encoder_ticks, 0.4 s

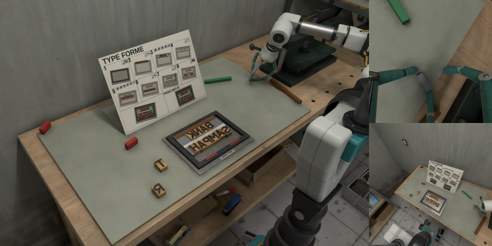R joints 94 75 -90 99 -106 77 -69, 576 -438 33, 31 -14 -94, 6 -98 17, 59, tips 0 -36 200, 31 18 199, -31 18 199. Torso joints 319. Base. Camera -118 701 854, 53 -52 -67, -66 -75 5
3117,2899,1019,3173,847,2922,1264,59,0,-36,200,31,18,199,-31,18,199,319,0,0,2048

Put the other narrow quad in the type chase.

3117,2899,1019,3172,847,2921,1264,48,0,-29,200,26,15,199,-26,15,199,319,0,0,2048
